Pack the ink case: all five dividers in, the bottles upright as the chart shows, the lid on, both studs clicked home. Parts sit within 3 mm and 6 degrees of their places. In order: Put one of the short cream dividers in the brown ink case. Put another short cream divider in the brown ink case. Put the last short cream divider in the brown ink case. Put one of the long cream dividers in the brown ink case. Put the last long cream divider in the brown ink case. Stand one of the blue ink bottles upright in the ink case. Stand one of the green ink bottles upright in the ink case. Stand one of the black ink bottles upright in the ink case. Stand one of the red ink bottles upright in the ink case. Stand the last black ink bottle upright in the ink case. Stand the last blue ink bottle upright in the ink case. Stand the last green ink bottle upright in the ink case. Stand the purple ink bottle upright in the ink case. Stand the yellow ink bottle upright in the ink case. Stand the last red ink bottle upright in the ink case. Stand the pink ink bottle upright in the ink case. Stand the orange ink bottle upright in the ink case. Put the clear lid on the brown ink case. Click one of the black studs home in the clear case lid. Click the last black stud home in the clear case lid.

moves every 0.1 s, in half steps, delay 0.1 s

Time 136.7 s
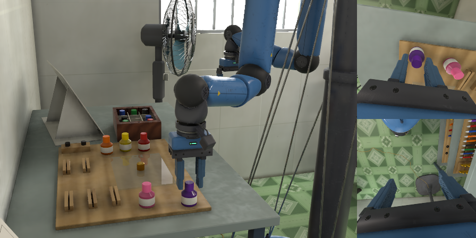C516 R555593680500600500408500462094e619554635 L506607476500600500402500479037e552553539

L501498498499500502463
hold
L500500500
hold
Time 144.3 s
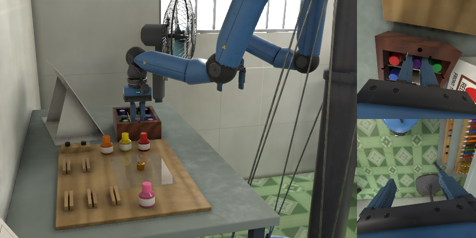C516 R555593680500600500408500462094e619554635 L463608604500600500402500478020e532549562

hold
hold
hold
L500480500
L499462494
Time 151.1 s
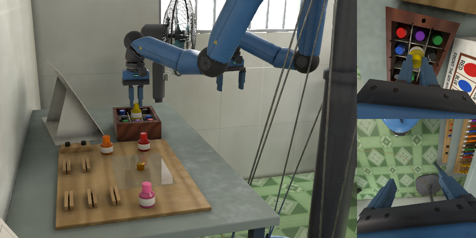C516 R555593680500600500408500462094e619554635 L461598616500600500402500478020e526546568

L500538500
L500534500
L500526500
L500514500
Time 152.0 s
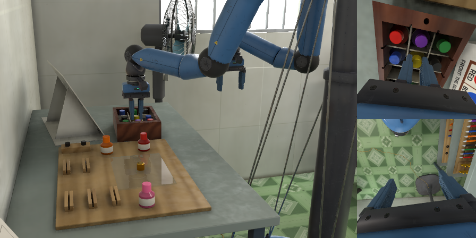C516 R555593680500600500408500462094e619554635 L461608616500600500402500478020e527546568

L499502502500500500510
hold
L500498500500500500500
L500498500
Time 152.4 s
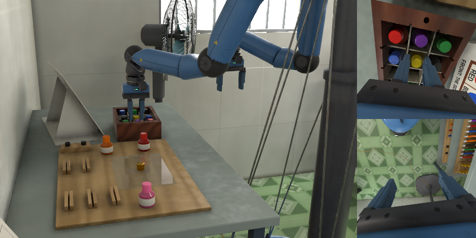C516 R555593680500600500408500462094e619554635 L460608616500600500402500478030e526545568

hold
hold
R500496500 L500496500
R500488500e499490502 L500488500e500488500
R500484500e500482500 L500484500e500482500
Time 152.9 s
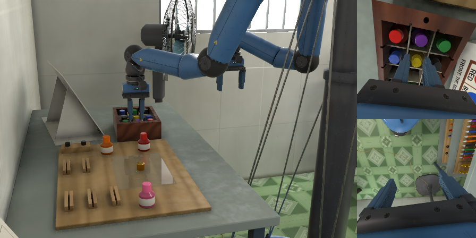C516 R555592680500600500408500462094e619553635 L460607616500600500402500478030e526545568

R500488500e500486500 L500488500e500486500
hold
hold
L502490501
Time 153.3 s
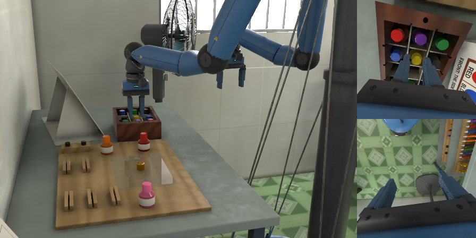C516 R555591680500600500408500462094e619551635 L460605616500600500402500478030e526543568

L502478497
L503474482
L507474463
L511482439
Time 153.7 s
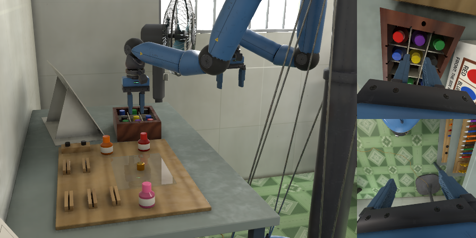C516 R555591680500600500408500462094e619551635 L461600612500600500402500478030e528544566

L513488419500500500507
L519494408
L521498405
L521498405
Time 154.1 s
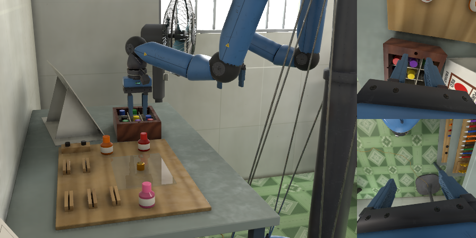C516 R555591680500600500408500462094e619551635 L465599593500600500402500478037e537548556

L520496406
L521498412
L522500417
L520504431
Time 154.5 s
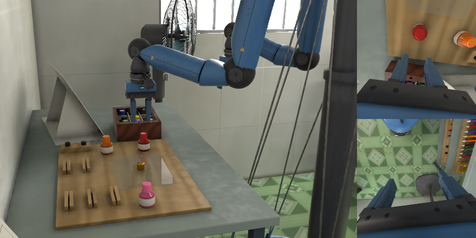C516 R555591680500600500408500462094e619551635 L469598573500600500402500478037e546551550

L513510448
L505514469
L502518487
L501512496
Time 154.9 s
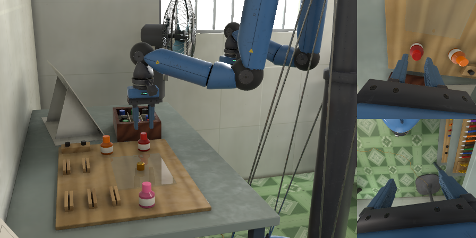C516 R555591680500600500408500462094e619551635 L471601565500600500402500478037e550551548

hold
hold
L502510501
L502522501
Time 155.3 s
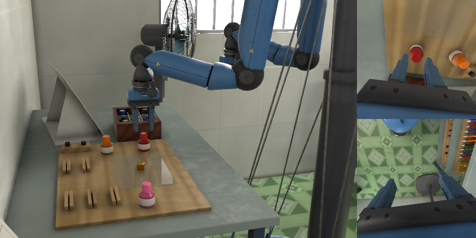C516 R555591680500600500408500462094e619551635 L471602565500600500402500478037e550551548

L500526503
L499520504
L499512504
hold
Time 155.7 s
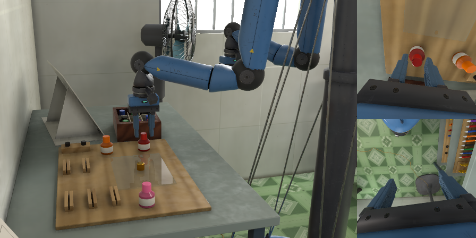C516 R555591680500600500408500462094e619551635 L471607566500600500402500478037e550551548

hold
L501498498500500500463
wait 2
L500500500
hold
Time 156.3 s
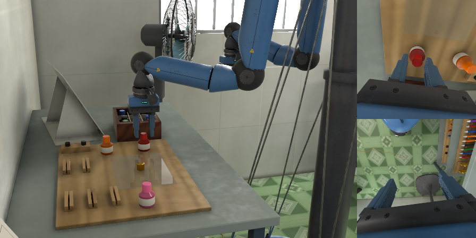C516 R555591680500600500408500462094e619551635 L472607566500600500402500478030e550551548

hold
L500496500
L500482497
L500464497
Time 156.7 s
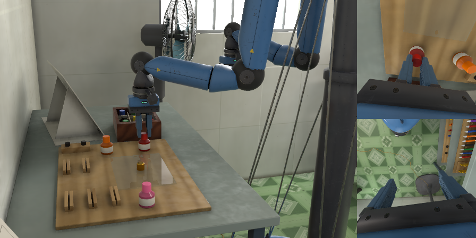C516 R555591680500600500408500462094e619551635 L472606566500600500402500478020e550551548

L500446500
L503438502
L502446501
L500460500
